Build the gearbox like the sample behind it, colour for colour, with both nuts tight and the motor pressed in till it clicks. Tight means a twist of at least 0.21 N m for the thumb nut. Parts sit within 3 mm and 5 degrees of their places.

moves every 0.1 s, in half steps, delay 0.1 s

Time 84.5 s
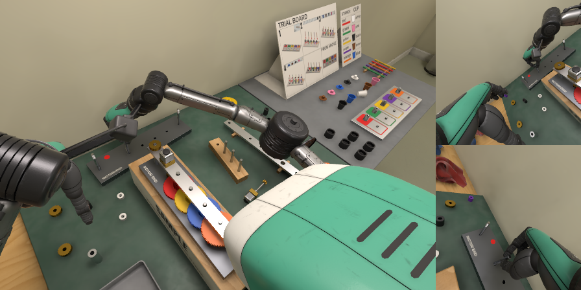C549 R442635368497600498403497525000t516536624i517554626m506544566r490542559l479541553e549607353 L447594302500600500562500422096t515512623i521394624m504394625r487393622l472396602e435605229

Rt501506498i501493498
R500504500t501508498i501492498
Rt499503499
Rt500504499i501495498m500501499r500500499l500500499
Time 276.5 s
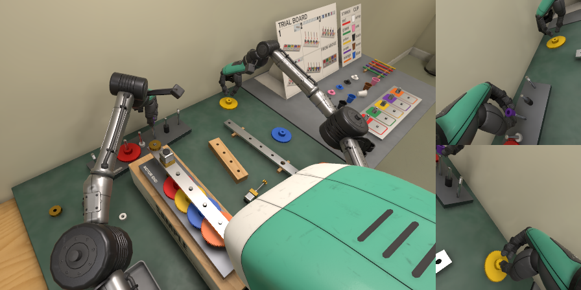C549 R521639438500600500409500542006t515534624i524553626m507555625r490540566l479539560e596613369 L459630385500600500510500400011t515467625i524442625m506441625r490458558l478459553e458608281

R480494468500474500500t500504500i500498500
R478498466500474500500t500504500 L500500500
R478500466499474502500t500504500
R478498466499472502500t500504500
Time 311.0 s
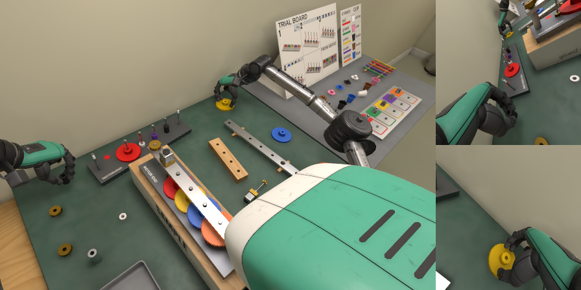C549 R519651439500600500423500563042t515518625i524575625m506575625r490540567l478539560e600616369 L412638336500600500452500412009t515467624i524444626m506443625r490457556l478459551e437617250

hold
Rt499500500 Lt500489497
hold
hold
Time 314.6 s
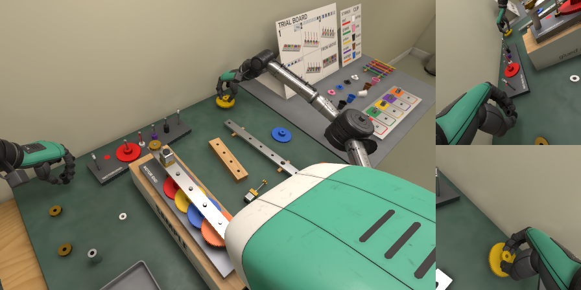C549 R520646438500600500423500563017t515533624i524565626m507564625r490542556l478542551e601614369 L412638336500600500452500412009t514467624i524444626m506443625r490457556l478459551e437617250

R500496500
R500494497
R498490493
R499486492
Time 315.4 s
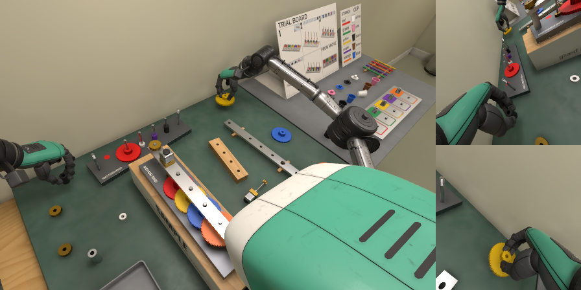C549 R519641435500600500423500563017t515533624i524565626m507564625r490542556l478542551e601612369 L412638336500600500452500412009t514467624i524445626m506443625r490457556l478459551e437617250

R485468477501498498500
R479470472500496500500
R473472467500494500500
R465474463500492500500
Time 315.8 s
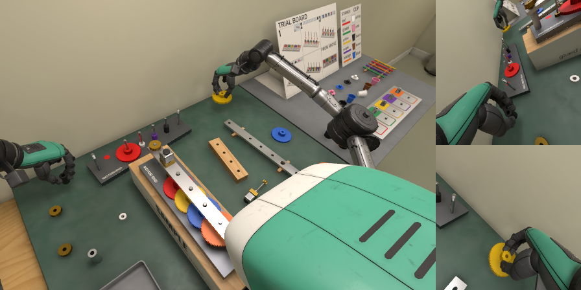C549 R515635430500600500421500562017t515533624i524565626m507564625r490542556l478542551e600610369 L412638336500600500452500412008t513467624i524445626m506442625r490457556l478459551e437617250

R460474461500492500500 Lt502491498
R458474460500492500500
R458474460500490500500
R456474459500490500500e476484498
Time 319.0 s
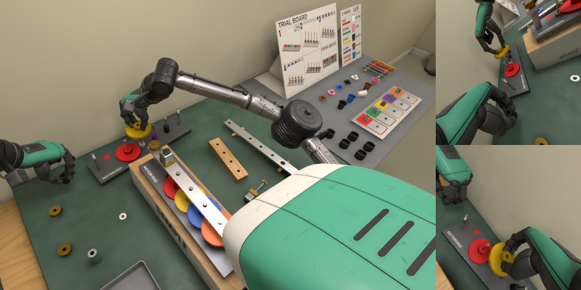C549 R452628376500600500413500549017t514533625i524565625m506564625r490543556l478542551e556600357 L412638336500600500452500412009t513468624i524445626m506443625r490457556l478459551e437618250

hold
hold
R497502500500500497500
R497502500502500494500
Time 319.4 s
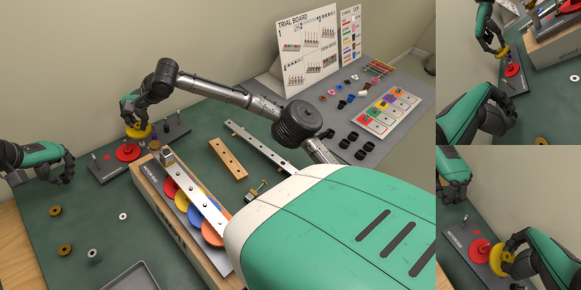C549 R452628376500600500413500549017t514533625i524565625m507564625r490543556l478542551e556600357 L412639336500600500452500412009t514467624i524445626m506443625r490457556l478459551e437617250

R497504500
R498504499t502509497
R500506500
R501506498
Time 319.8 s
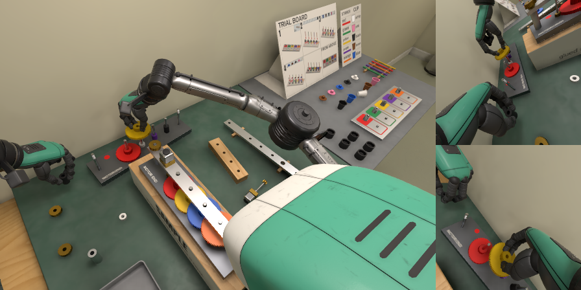C549 R451629376503600501413502549017t515533624i524565625m507564625r490543556l478542551e554601356 L412638336500600500452500412009t514467624i524445626m506443625r490457556l478459551e437617250

R501504498
R501502498
hold
R500500500
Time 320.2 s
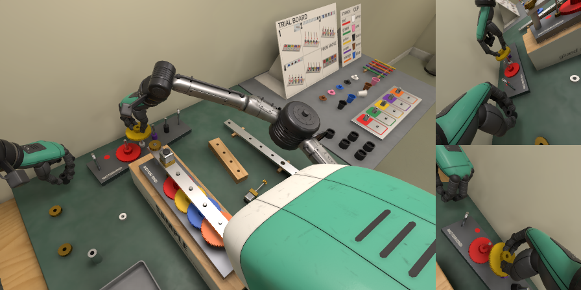C549 R452630376503600501413502549017t515533624i524565625m507564625r490543556l478542551e554601356 L412638336500600500452500412009t514467624i524445626m506443625r490457556l478459551e437617250

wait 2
R501496498
R504494498
hold
R501500498
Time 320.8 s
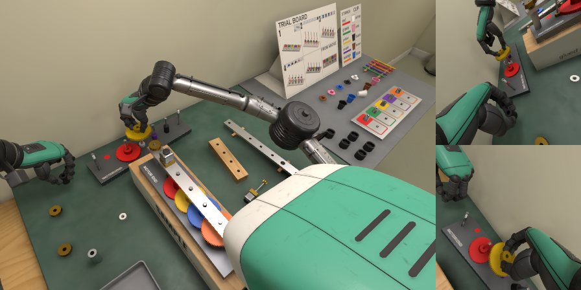C549 R452630376503600501413502549017t515533624i524565625m507564625r490543556l478542551e554601356 L412638336500600500452500412009t514467624i524445626m506443625r490457556l478459551e437617250

R500502500
R500502500
R500502500
R501502498
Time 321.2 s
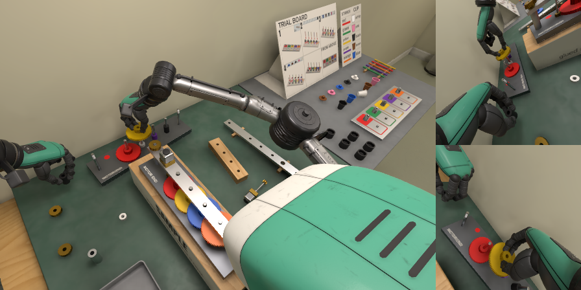C549 R452630376503600501413502549017t515533624i524565625m507564625r490543556l478542551e554601356 L412639336500600500452500412009t514467624i524445626m506443625r490457556l478459551e437617250

hold
hold
R500502500
R500504500
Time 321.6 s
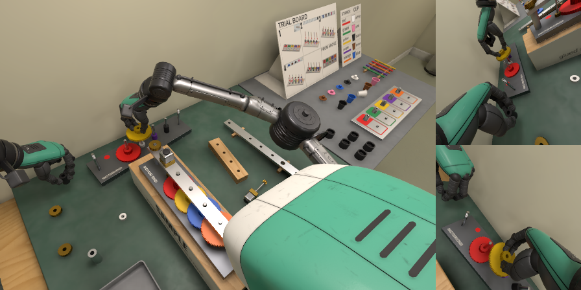C549 R452631376503600501413502549017t515533624i524565625m507564625r490543556l478542551e554601356 L412638336500600500452500412009t514467624i524445626m506443625r490457556l478459551e437617250

R500504500
R500502500
hold
hold
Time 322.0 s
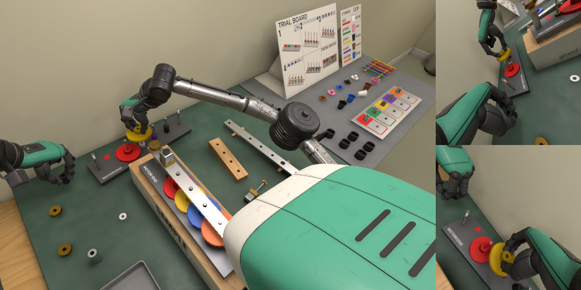C549 R452632376503600501413502549017t515533624i524565625m507564625r490543556l478542551e554602356 L412638336500600500452500412009t514467624i524445626m506443625r490457556l478459551e437617250

R501500498
R501502498
R502504501
R502506501
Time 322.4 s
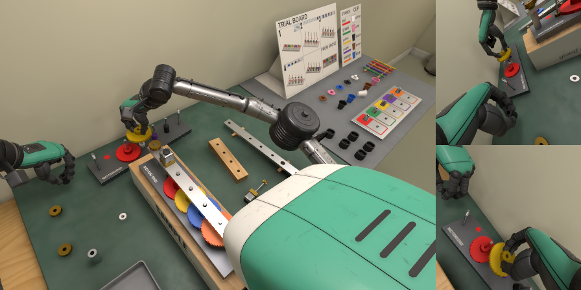C549 R452632376503600501413502549017t515533624i524565625m507564625r490543556l478542551e555602356 L412638336500600500452500412009t514467624i524445626m506443625r490457556l478459551e437617250

R502508501500502500500
R503510500
R501514498502502501500
R500518500502502501500
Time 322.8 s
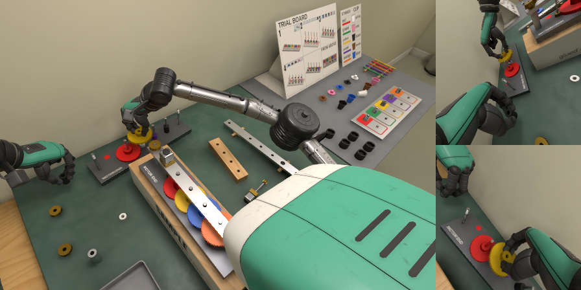C549 R452635376502600501414501550017t515533624i524565625m507564625r490543556l478542551e555603357 L412638336500600500452500412009t514467624i524445626m506443625r490457556l478459551e437617250

R500520500500502500500
R500518500500502500500
R501514498
R501512498
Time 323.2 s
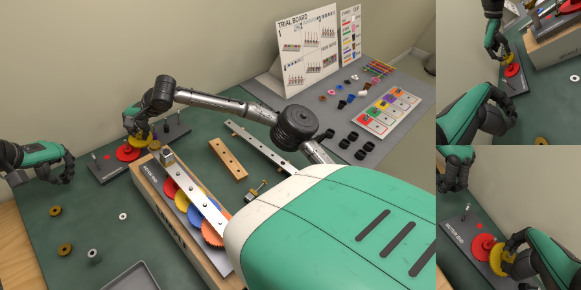C549 R452639376502600501414501551017t515533624i524565625m507564625r490543556l478542551e556605358 L412639336500600500452500412009t514467624i524445626m506443625r490457556l478459551e437617250

R501510498
R500506500
R500504500
hold
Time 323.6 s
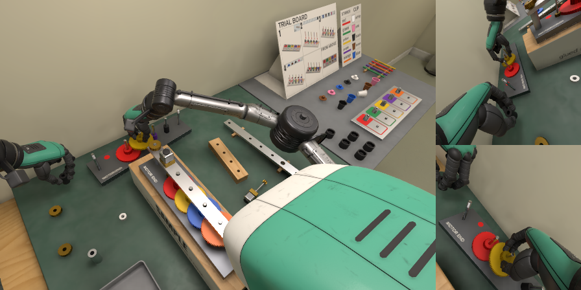C549 R452641376502600501414501551017t515533624i524565625m507564625r490543556l478542551e556606358 L412638336500600500452500412009t514467624i524445626m506443625r490457556l478459551e437617250

R501500498
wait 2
R500502500t501508498m499496499
R500504500
R502504501
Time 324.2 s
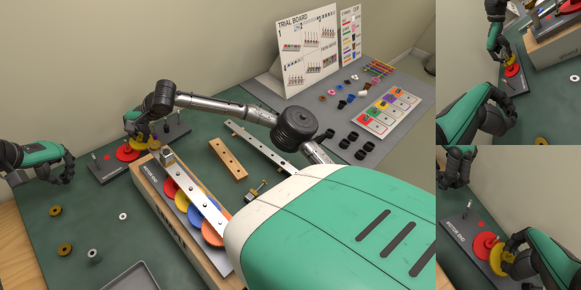C549 R452642376502600501414501551017t515533624i524565625m506564625r490543556l478542551e556606358 L412638336500600500452500412009t514467624i524445626m506443625r490457556l478459551e437617250

R502504501
R501504498
R501504498
hold
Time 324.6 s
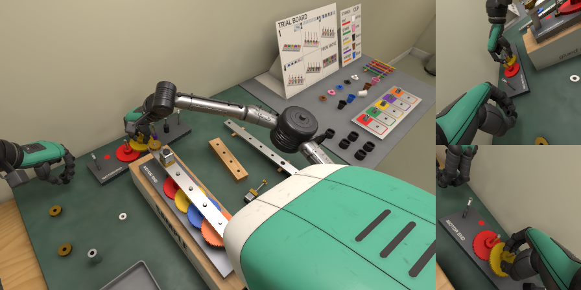C549 R452643376502600501414501551017t515533624i523565625m506564625r490543556l478542551e556607359 L412638336500600500452500412009t514467624i524445626m506443625r490457556l478459551e437617250

hold
R501500498
hold
hold
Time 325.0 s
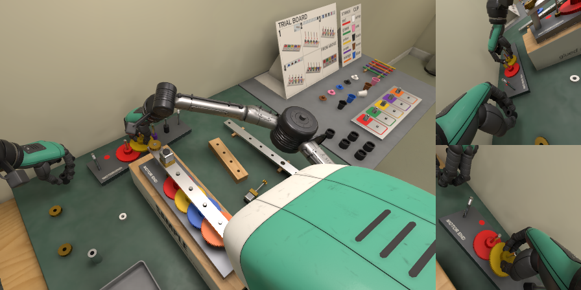C549 R452643376502600501414501551016t515533624i523565625m506564625r490543556l478542551e556607359 L412638336500600500452500412009t514467624i524445626m506443625r490457556l478459551e437617250

R500500500t500504499i500498499m500499499
Rt500499500i500499500m500499500
Ri500501500m500501500
Rt500498500i500502500m500502500
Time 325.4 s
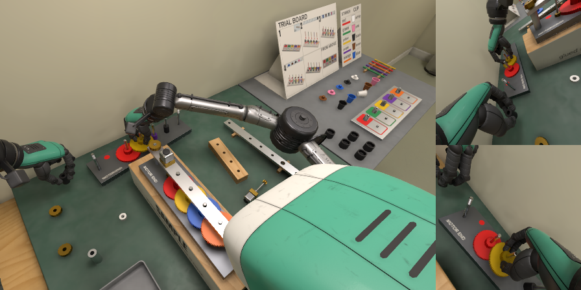C549 R452643376502600501414501551018t515532624i524565625m506564625r490543556l478542551e556607359 L412638336500600500452500412009t514467624i524445626m506443625r490457556l478459551e437617250

Rt500498500i500503500m500503500
Rt500497500i500503500m500503500
Rt500488500i500510500m500508500r500500503l501498502
Rt500484500i500514500m500509500r500499504l500499503
Rt500484499i500514500r500498507l501498506
Rt500489499i500510500m501504500l500500504
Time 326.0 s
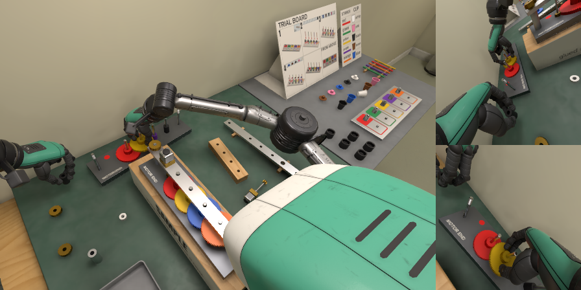C549 R452643376502600501414501551036t515522624i524575625m506572625r490542558l478541553e556607359 L412638336500600500452500412009t514467624i524445626m506443625r490457556l478459551e437617250

R500500500t500498500i500502501r500500504l500500502
Rt500504500i500496500m501500500r500500504l500499503
Ri500495500
Rt500504500i500495500m500499500l501499503
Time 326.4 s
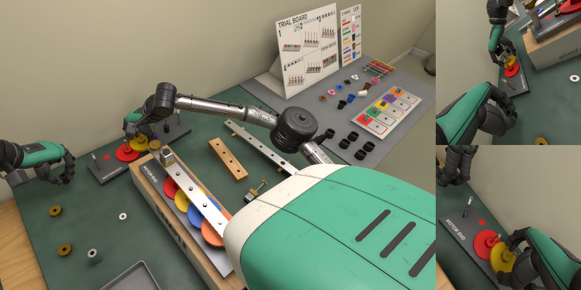C549 R452644376502600501414501551050t515514624i524582625m507576625r490541564l478540557e556607359 L412638336500600500452500412009t514467624i524445626m506443625r490457556l478459551e437617250

Rt500500501i500500501
Rt500504500i500498500m500497500r500500499l501500500 Lm500506497
Rt501508499i500496499m500496499r500500497l500500497
R500498500t501509499l501500497
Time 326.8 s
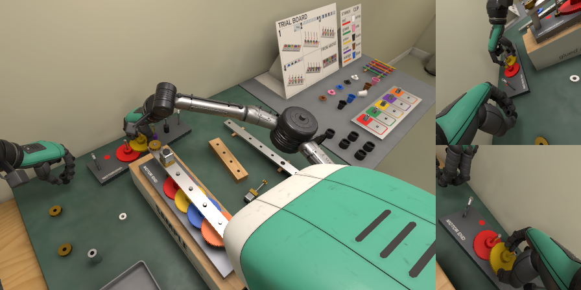C549 R452643376502600501414501551044t515517624i524579626m507575625r490541566l479539560e556607359 L412638336500600500452500412009t514467624i524445626m506443625r490457556l478459551e437617250

R500492500i500497500m500497499r500500497
R500482500t500505499r500500497l501501497e501486496
R500472500t500498500i500500501m500504501r500500502l500500503
R502462501t499494501r500500502
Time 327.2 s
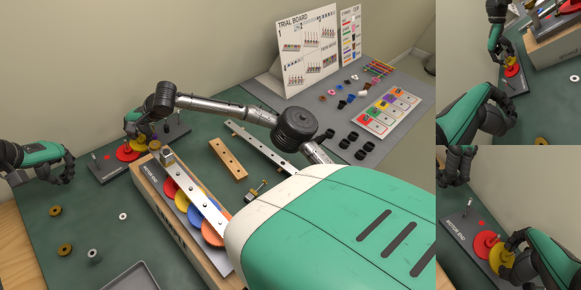C549 R452642376502600501414501551033t516524624i524574625m507571624r490541563l480539556e556606358 L412639336500600500452500412009t514468624i524445626m506443625r490457556l478459551e437617250

R503456500r500499503l500500503
R504444501r500500502l500500501
R512440505
R528448510500498500500 L501496498
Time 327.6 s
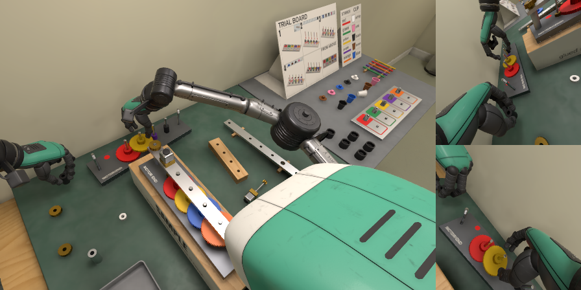C549 R452632377502600501414501551042t515519624i524575626m507575625r490540565l479539559e556602357 L412639336500600500452500412009t514468624i524445626m506443625r490457556l478459551e437617250

R547462521500496500500 L503494500
R565478531499494502500e562494531 L503488503
R577490538499492502500 L503484503500498500500
R582496539499492502500 L505478504
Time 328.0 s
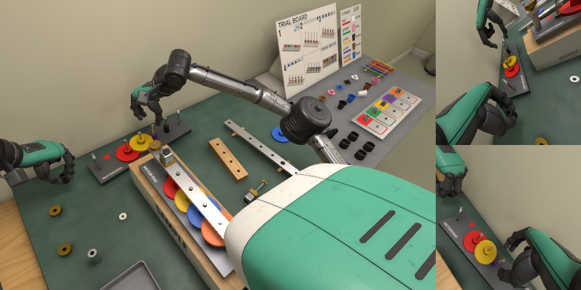C549 R462624381501600501413501549042t515518625i524575626m507575625r490540566l479539559e564599361 L412637336500600500452500412009t514468624i524445626m506443625r490457556l478459551e437617250

R580496538499492502500 L506470505500496500500
R580498538498492499500 L506464505500494500500
R580500541498492499500e569510514 L505458507500494500500
R582500539497492500500 L508454509500492500500
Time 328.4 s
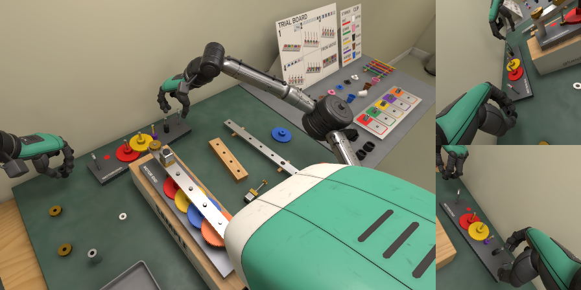C549 R479623389500600501410500544042t515518625i524575626m507575625r490540566l479539559e581603367 L413632337500600500454500411009t514468624i524445626m506443625r490457556l478459551e438614251

R584498534499494502500 L515452513502490501500
R586506525500494500500 L522464521500486500500i499507497m500505498
R585506516500494500500 L530476533500482500500
R585512511500494500500 L539488540500480500500
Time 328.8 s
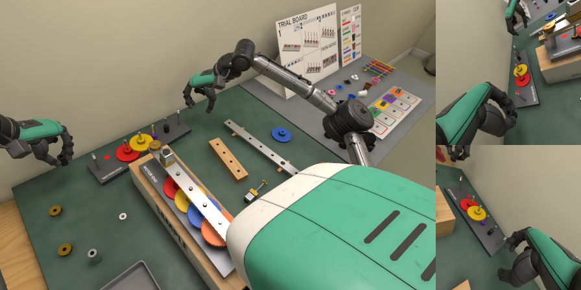C549 R500624397499600501408499538042t515518625i524575626m507575625r490540566l479539559e601607368 L417622342500600500463500407009t514468624i524445625m506443625r490457556l478459551e440609255

R587512505499494502500e580512488 L545494543500478500500
R588512503499494502500 L549498544502476501500
R588510503500494500500 L548498545502476501500e505496509
R587510505500494500500 L547496547500476500500
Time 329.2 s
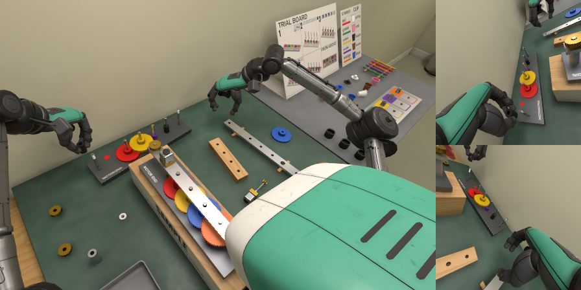C549 R519627398498600501406497534042t515518625i524575626m507575625r490540566l479539559e619610364 L427621351500600500480500402008t514468624i524446625m506443625r490457556l478459551e441609257

R588512503500494500500 L545498546500476500500
R588512503499494502500 L545500543502476501500
R588514503 L542500543503476500500
R587514502500494500500 L539502538501480498500
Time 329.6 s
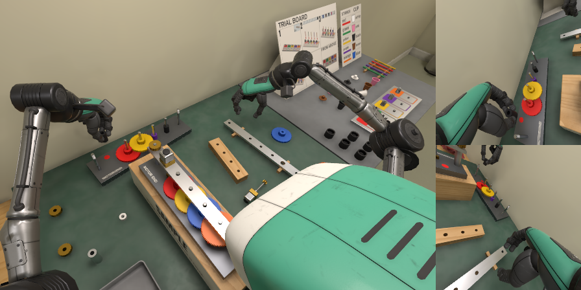C549 R536629399497600501405496530042t515518625i524575626m507575625r490540566l479539559e631613359 L435621360500600500496500400008t514468624i524446625m506443625r490457556l478459551e443608261

R587514502500494500500 L530506530500484500500
R584514505499494502500 L520512522500488500500
R583516507499494502500 L514520512500494500500
R573526506 L506522505e495504496
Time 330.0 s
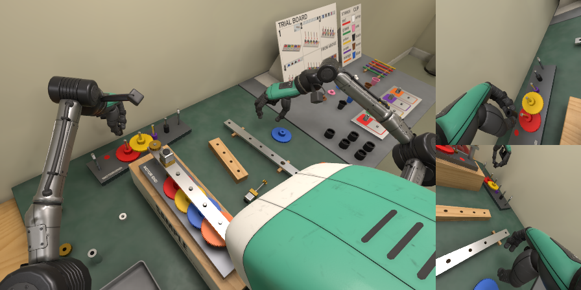C549 R555632399496600501404495527042t515518625i524575626m507575625r490540566l479539559e644615349 L442622367500600500509500400008t514468624i524446625m506443625r490457556l478459551e446607266

R559542505498498499500 L502520501502498501500
R541552503 L497514500
R526552501 L499508502
R511548499
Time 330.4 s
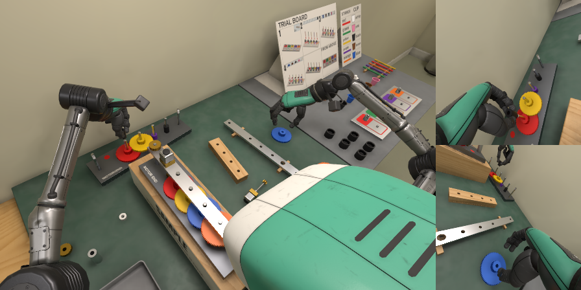C549 R568641401495600501403495525042t515518625i524575626m507575625r490540566l479539559e652616340 L443627368500600500510500401008t514468624i524446625m506443625r490457556l478459551e445608265

R503540500 L501502498
R500528500
R500518500
R500508500
